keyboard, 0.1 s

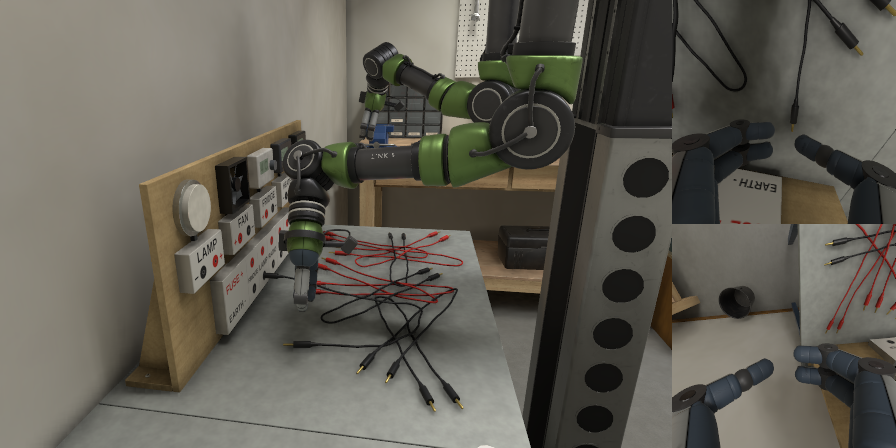R 89 197 1340, -20 98 4, -19 0 -98, 19, tips 0 -19 129, 12 18 131, -12 18 131. L -63 379 677, -7 100 0, -2 0 -100, 20, tips 0 19 130, 12 -17 130, -12 -18 131. Base. Camera 1252, -1 33 95, 100 2 0

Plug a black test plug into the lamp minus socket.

-
